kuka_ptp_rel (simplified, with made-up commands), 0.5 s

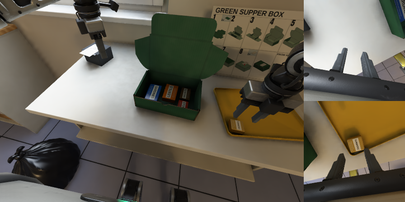R joints 105 62 -111 119 -88 79 -116, 381 -252 86, 0 1 -100, -15 -99 -1, 46. L joints 97 44 -87 78 94 -99 -19, 520 273 181, 0 0 -100, -80 -60 0, 34. Torso joints 360. Base. Camera 115 13 428, 63 11 -77, 17 -99 0

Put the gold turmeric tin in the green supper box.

R: PTP_REL {A1 -4.32, A2 -0.32, A3 -1.71, A4 -0.74, A5 -4.56, A6 -3.91, A7 -2.23}
R: GRIP(66.7)
L: PTP_REL {A1 0.03, A2 0.00, A3 0.00, A4 0.07, A5 0.01, A6 -0.03, A7 0.07}
